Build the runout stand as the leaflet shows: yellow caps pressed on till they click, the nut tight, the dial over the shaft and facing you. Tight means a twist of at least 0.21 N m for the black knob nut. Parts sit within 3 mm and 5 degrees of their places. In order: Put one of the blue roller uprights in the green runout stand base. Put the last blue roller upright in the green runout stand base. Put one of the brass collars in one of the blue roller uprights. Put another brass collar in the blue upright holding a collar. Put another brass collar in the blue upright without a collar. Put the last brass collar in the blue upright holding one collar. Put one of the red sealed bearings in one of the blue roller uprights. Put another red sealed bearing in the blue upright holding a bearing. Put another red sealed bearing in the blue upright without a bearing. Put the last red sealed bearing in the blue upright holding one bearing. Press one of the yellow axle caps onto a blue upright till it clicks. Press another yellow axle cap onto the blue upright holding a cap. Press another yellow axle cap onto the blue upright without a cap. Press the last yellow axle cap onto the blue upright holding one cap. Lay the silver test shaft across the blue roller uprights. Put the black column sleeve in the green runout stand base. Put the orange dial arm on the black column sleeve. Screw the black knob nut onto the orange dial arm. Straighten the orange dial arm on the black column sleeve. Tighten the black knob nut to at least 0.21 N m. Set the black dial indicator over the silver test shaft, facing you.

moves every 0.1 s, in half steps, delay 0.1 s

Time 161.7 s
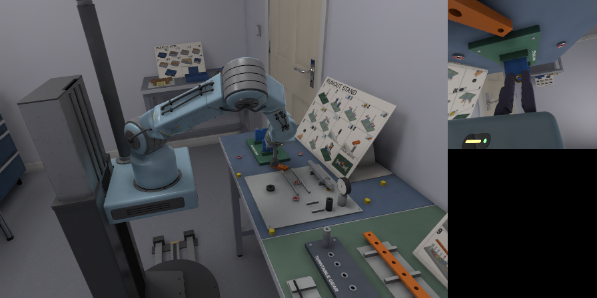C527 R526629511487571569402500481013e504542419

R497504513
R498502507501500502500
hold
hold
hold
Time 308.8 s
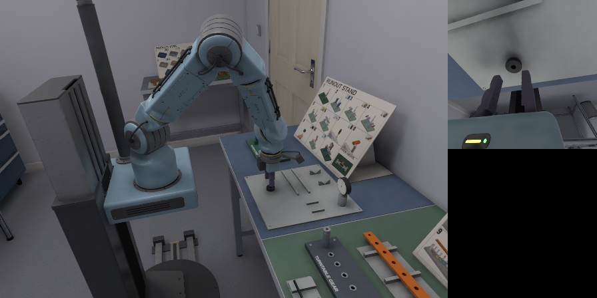C527 R522638458500600500518500402035e491518428

R504522502
R504526499
R504526499
R502522499
R500516500
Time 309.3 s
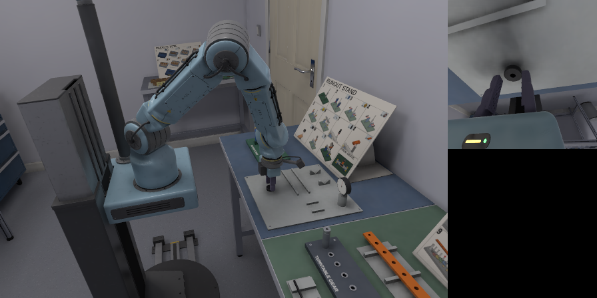C527 R523644458500600500518500402035e496522429

R500508500
hold
hold
R500500500500500500483
hold
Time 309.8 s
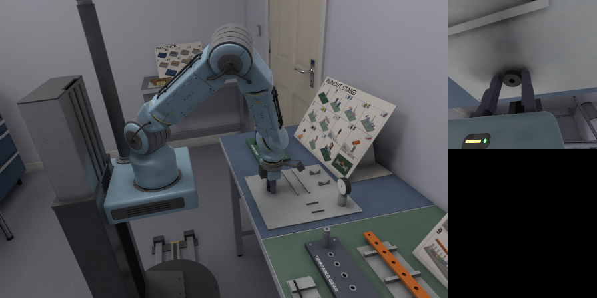C527 R523645458500600500518500402034e496523430

hold
hold
hold
hold
R500496500
R500490500
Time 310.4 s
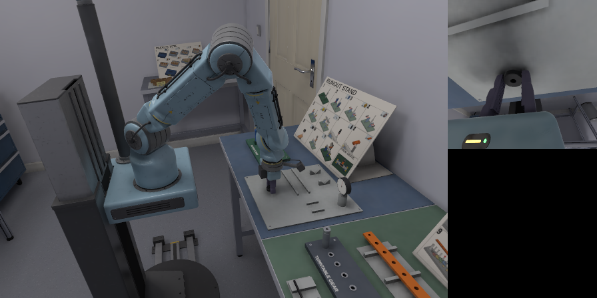C527 R523645458500600500518500402029e496522429

R501476507
R505464519500502500500
R511454548500504500500
R516450577500508500500
R520446600500510500500
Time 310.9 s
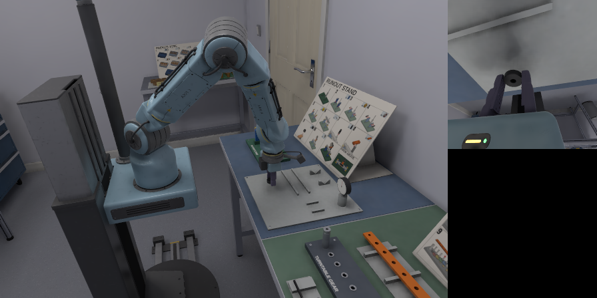C527 R525636465500600500516500401029e493517434

R523448610500510500500
R524446617500510500500
R524444620500510500500
R523444616500512500500e511496561
R524446617500512500500
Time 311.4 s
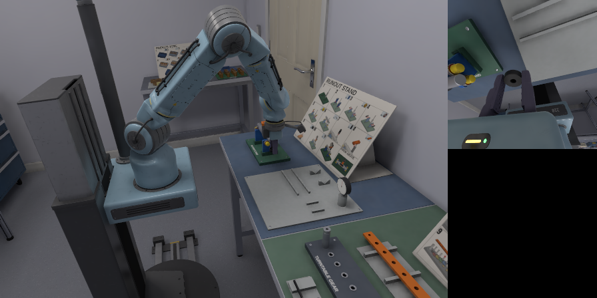C527 R531622496500600500506500400029e495513452

R521448614500510500500
R517446613500510500500
R515448607500510500500
R513456598500510500500
R510478575502508499500
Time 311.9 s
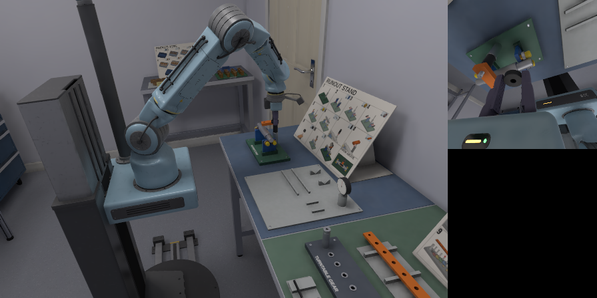C527 R536607526500600500496500400029e498514470

R506498549502504499500
R503510523500502500500
R501514507
R501510502
hold
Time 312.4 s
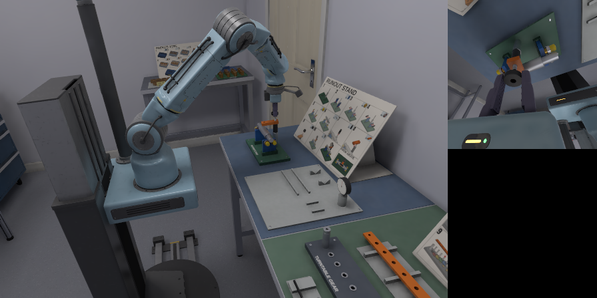C527 R537608535500600500493500400029e500517475

hold
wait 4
R502500499
R503502497
R505506496
R502510499
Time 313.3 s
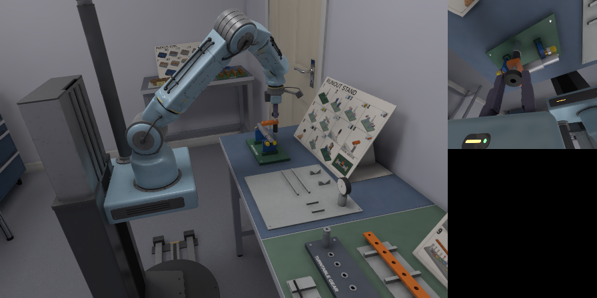C527 R538608535500600500493500400029e500517475

R500510500
R500510500
R500510500
R500512500
R501510502
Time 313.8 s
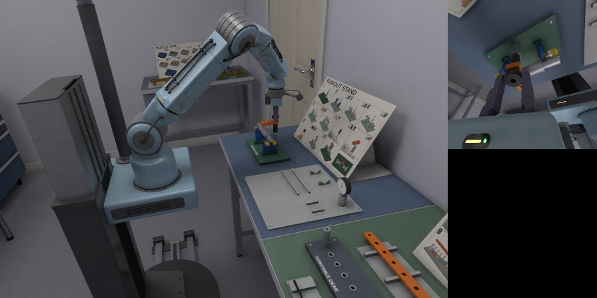C527 R538611535500600500493500400029e501518475

hold
hold
R496502501500544500500e482484520
R491502502500588500500
R489502506500606500500
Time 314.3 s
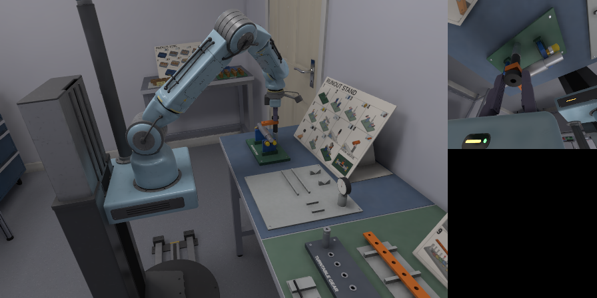C527 R536612535500600500462500407029e499516478

R491502508500606500500
R490502510500608500500
R493500514500608500500
R496500514500610500500
R499500514500612500500
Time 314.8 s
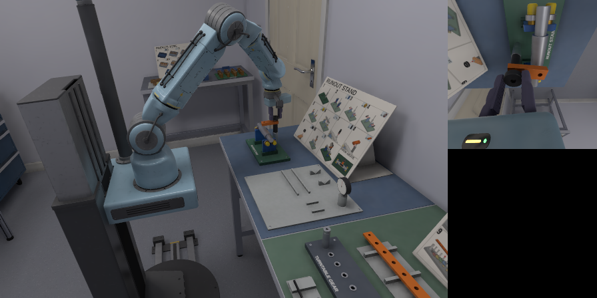C527 R534612538500600501401500483029e492512487

R500500513500612500500
R503500513500614500500
R506500511500616500500
R509500511500616500500
R512500508500616500500
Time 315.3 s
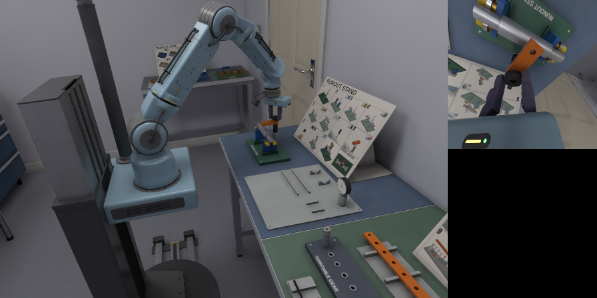C527 R535612541501600500438500578029e487511498

R512500505500616500500
R514500501500614500500
R514502499500616500500
R515502496500618500500
R513502494500614500500
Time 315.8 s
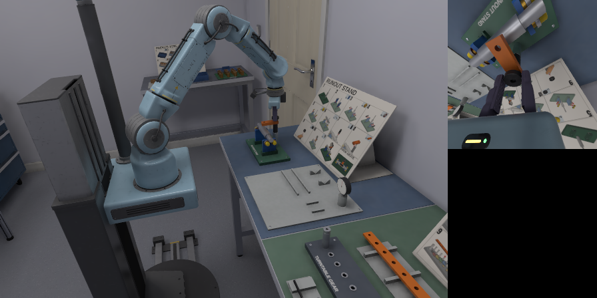C527 R539612542501600500541500591029e483512507

R511502491500616500500
R510502490500614500500
R505502488500616500500
R503502487500616500500
R500502487500616500500e485506525
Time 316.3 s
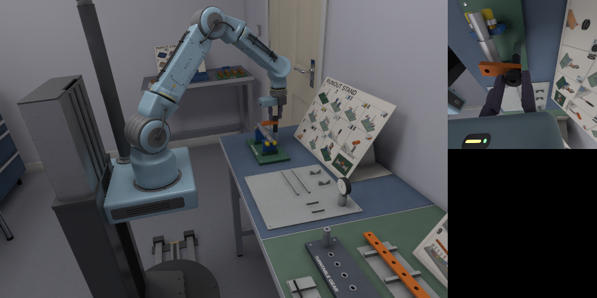C527 R541612539500600499600500507029e479514516

R497502487500618500500
R497504490500594500500
R499502496500548500500
R500502500
hold
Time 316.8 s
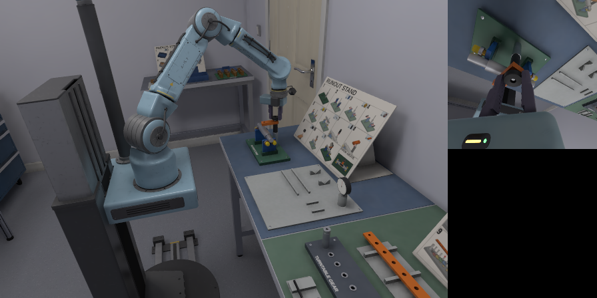C527 R541612537499600500583500444029e476515520

hold
R501502502500500500514
R501502502500500500507
hold
R498502501
R500502500
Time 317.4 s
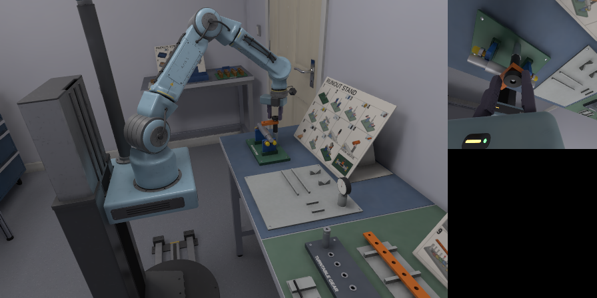C527 R541612537500600500583500444036e476515520

R502502499
R503498497
R503490497
R499480498
R496470498500504500500
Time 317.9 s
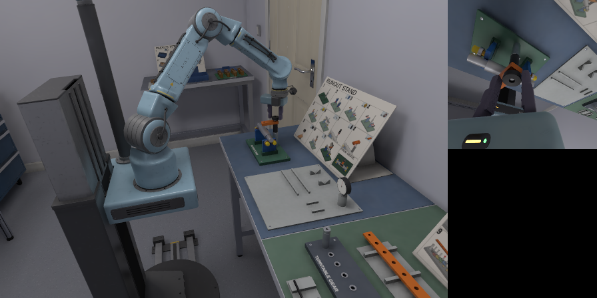C527 R541610536499600500583500444036e475514520

R489468496500514500510
R479478494500530500500
R470490491499546498500
R462500485499560498500
R458506483500568500500
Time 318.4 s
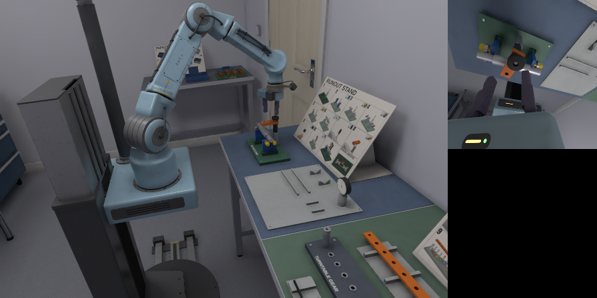C527 R535606534500600499560500420046e468510521

R458510483502568499500
R465516485502556499500
R474526490500538500500
R488534495498522501500
R497536500
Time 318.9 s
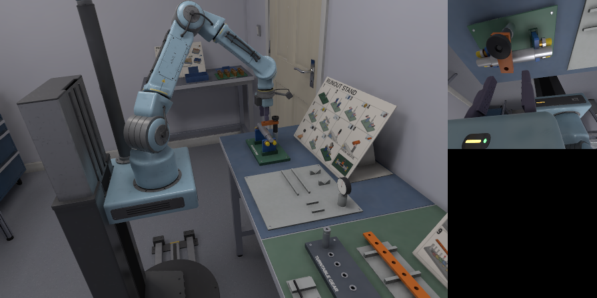C527 R527612531500600500519500402046e462510525

R503530500500502500500
R503520500
R500510500
hold
hold
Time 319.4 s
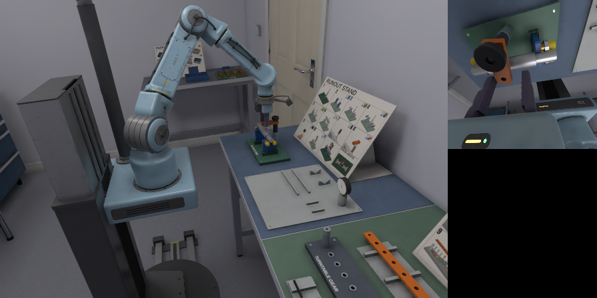C527 R527616531500600500519500402046e464513527

hold
R498500504500500500490
R496500508500500500480
R496500511
R500500510
hold
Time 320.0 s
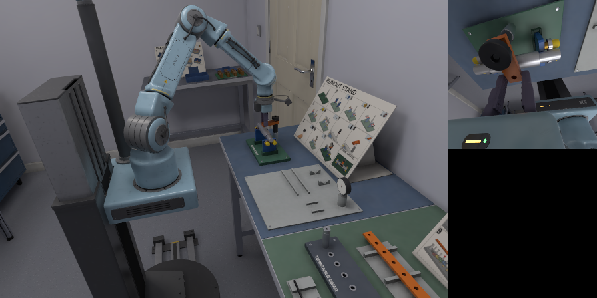C527 R527616533500600500519500402026e463513528

hold
R500500500500500500495
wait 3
R500500500500500500508
R500500503
R500500500
R500500497
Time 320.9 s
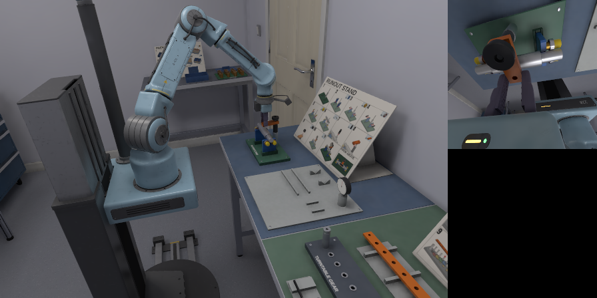C527 R527616534500600500518500402023e463513528

R499496496
R499488498
R500476500
R503468500500496500500
R503468500500484500500
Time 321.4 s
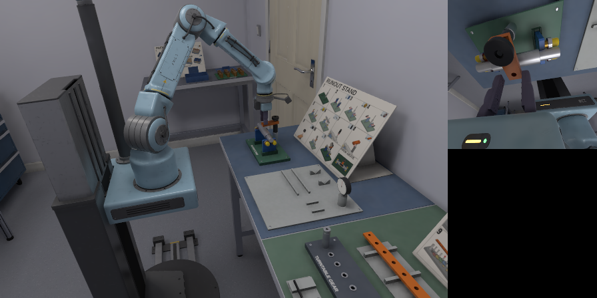C527 R527612533500600500519500402032e462511526

R501472502500472500505
R501482502500456500500
R503490500500442500500
R504498499500434500500
R506498501500432500500
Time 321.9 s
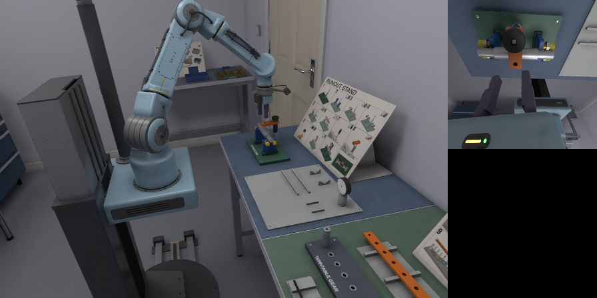C527 R527607533500600500555500416037e463507520

R506498501500434500500
R506498501500434500500
R503498500500432500500
R503498500500432500500
R504498502500432500500
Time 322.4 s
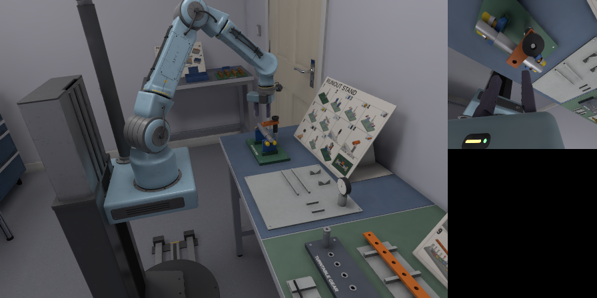C527 R528606533500600500594500466037e467505514

R506498501500434500500
R506498501500434500500
R504498502500434500500
R503498500500432500500
R503498500500432500500
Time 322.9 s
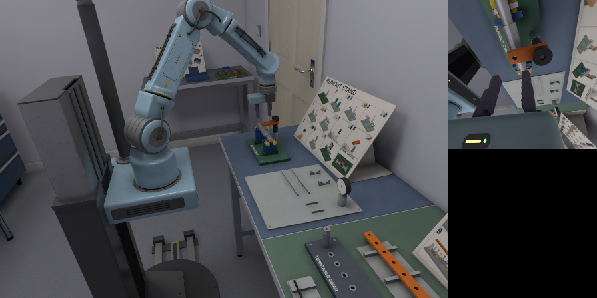C527 R530606534500600500596499528037e471504508

R503498500500434500500
R503498500500434500500
R503498500500432500500
R504498499500432500500
R504498499499434498500
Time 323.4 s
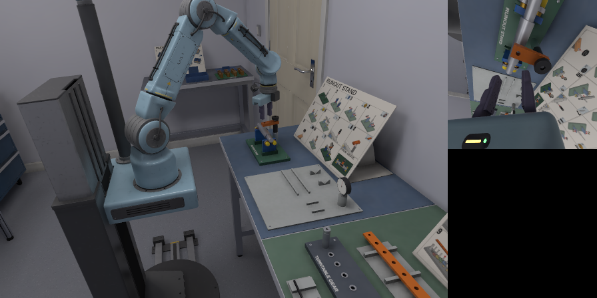C527 R530605534500600501560499580037e474504503

R504496499499434498500
R504496502500432500500
R503498500500438500500
R502500499500462500500
hold
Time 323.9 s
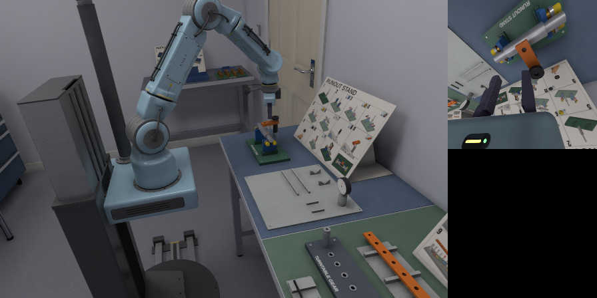C527 R531605533500600501505499600037e477504498

hold
R501500502500472500500
R503498500500444500500
R506498501500434500500
R504498502500432500500
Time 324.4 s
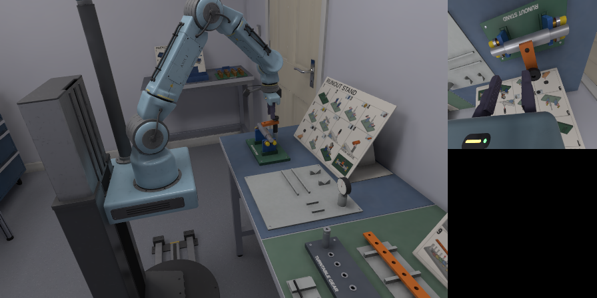C527 R532604534500600501476499597037e479504496

R504498502499432498500
R503498500499434498500
R503498500500434500500
R503498500500432500500
R504496499500434500500
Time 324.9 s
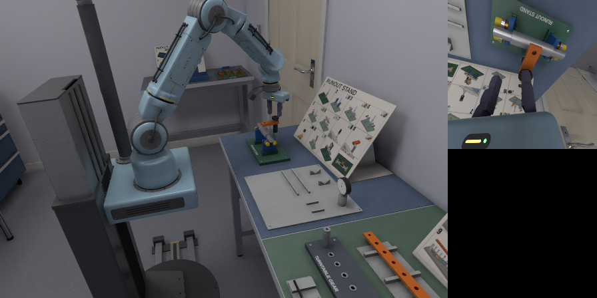C527 R533604534500600500423500564037e482505492

R504496502500434500500
R506498501500432500500e518506478
R506498501500434500500
R504498499500434500500
R504496499500432500500
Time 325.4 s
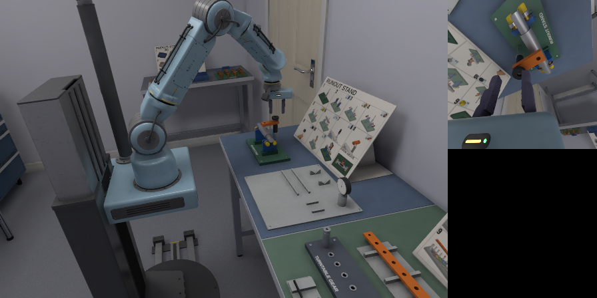C527 R534603534500600500400500506037e486506486

R504496499500432500500
R506498501500434500500
R504500502500432500500
R501500502500432500500
R503498500500432500500
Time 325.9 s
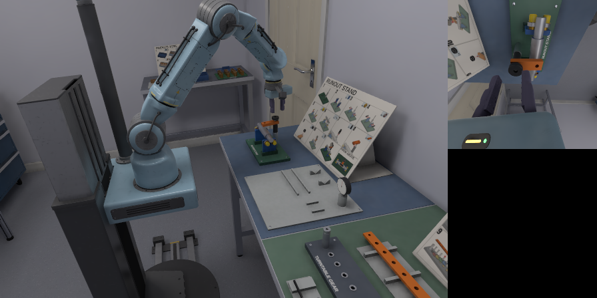C527 R535603534500600500417500445037e490508482

R503498500500434500500
R504500499500434500500
R503502500500436500500
R503508500500446500500
R503516500500458500500
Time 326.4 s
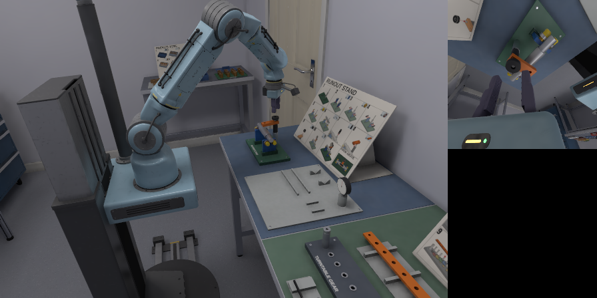C527 R536603534500600500463500407037e493510479

R503528500500476500500
R501536502501490502500
R501534502
R500528500500500500500
R500518500
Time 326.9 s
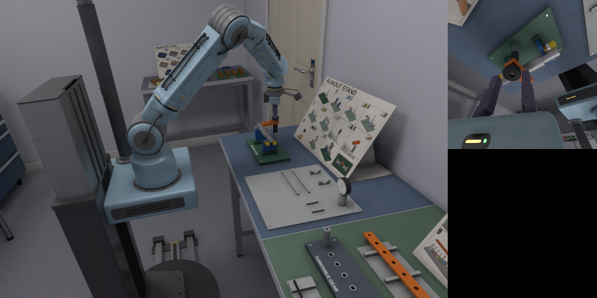C527 R537610534500600500479500402037e497514479

R500510500
hold
hold
hold
R503498503500500500495
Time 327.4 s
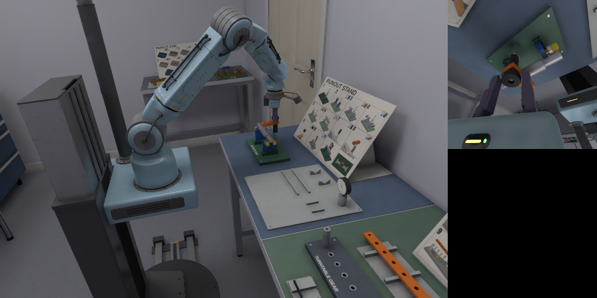C527 R537612534500600500479500402037e498515479

R502496506500500500479
hold
hold
hold
hold
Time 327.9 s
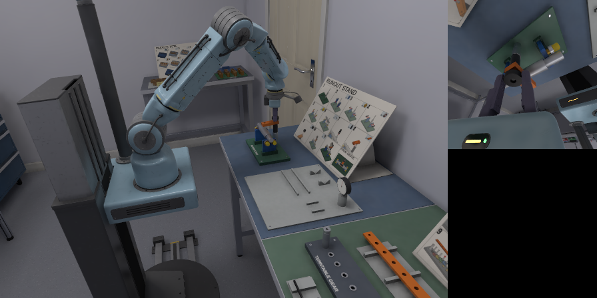C527 R537612535500600500479500402028e498515480

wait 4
R498496501
hold
hold
R493496504500544500500
R487496506500590500500
R486496509500606500500
R488496510500608500500
R490496513500608500500
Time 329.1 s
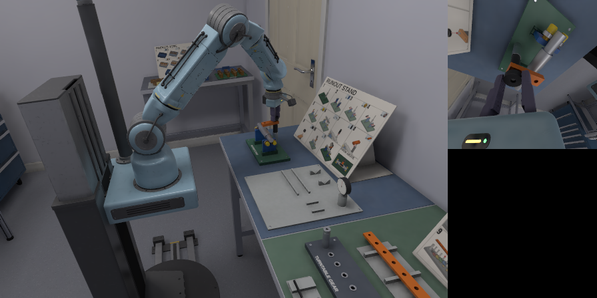C527 R535612536500600500425500434028e493512486

R493494514500610500500
R496494514500612500500
R497496515500614500500
R500496516500612500500
R501496514500612500500
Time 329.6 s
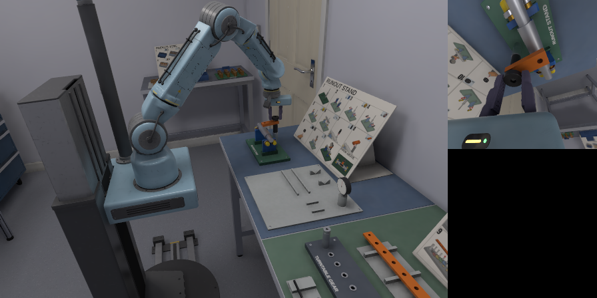C527 R534612540500600500405500531028e488510496

R505496512500612500500
R508496509500612500500
R509498505500614500500
R511498504500616500500
R510496500500614500500
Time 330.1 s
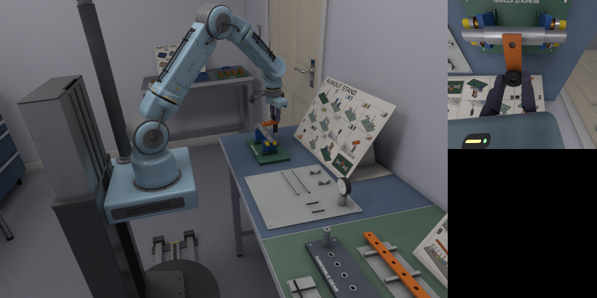C527 R537612542500600500480500598028e484511505

R509496498500612500500
R509496495500612500500e487506526
R509496492500616500500e487506526
R507496489500616500500e484506528
R505496488500614500500e483506530
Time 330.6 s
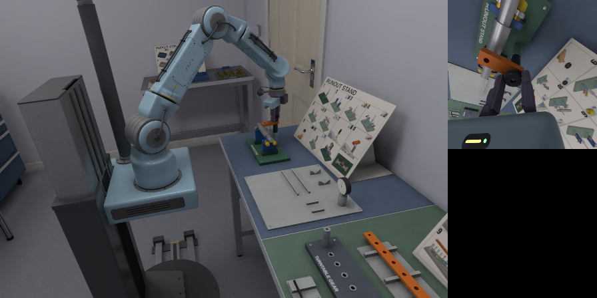C527 R540612541500600500575500566028e480513513

R501496486500614500500e482506528
R500496484500614500500
R497496487500614500500
R494496487500612500500
R494496492500576500500
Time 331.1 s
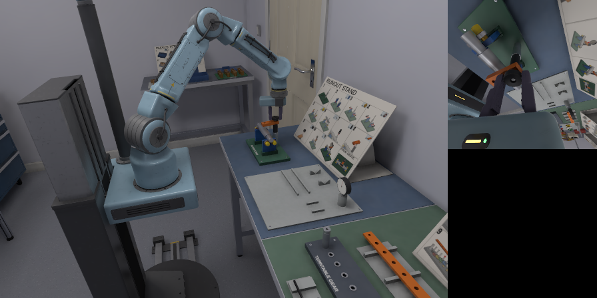C527 R541612537500600500595500468028e475515521

R496496498500532500500
hold
hold
R500496500500500500514
R502494499500492500510
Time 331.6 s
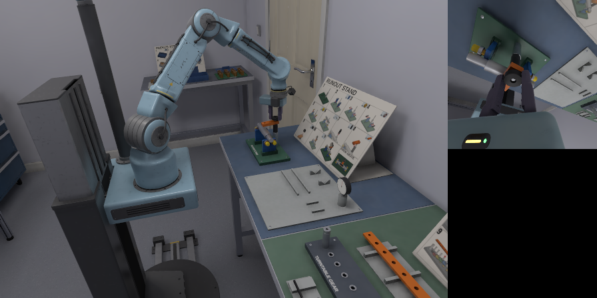C527 R541612537500600500584500446028e474516522

R505496503500452500500
R508500509500408500500
R507500515500390500500
R502498519500384500500
R494498518500386500500
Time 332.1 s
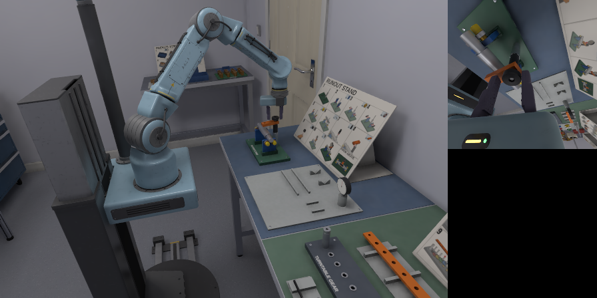C527 R542611539500600500600500510039e479514516

R491498515500386500500
R489500512500386500500
R488500510500386500500
R484502508498386501500
R482502507498386501500
